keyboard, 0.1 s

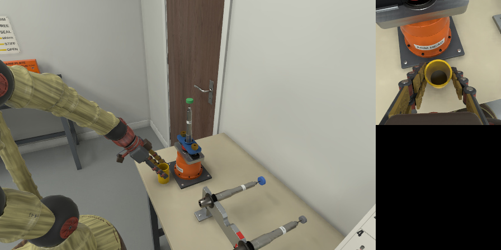R -97 626 683, 55 82 15, 26 0 -97, 47. Camera 1506, 1 51 86, 100 -2 0

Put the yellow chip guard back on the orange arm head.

> r2 x11
